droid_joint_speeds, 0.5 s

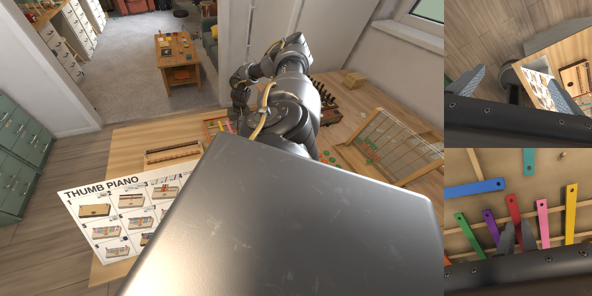R joints 59 88 -99 78 -50 7 133, 275 -717 807, 0 0 -100, 77 64 0, 13. L joints 128 -11 -142 44 -83 67 130, 624 108 1249, 0 0 -100, 0 -100 0, 110. Torso joints 781. Head -66 52. Camera 81 -69 1470, 25 -56 -79, -91 -41 0

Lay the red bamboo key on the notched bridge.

[0.13, 0.11, 0.16, 0.16, -0.28, -0.08, -0.16, 1.00, 0.00, 0.00, -0.01, 0.00, 0.00, 0.00, 0.00, 0.00, 0.000, 0.00, 0.00]
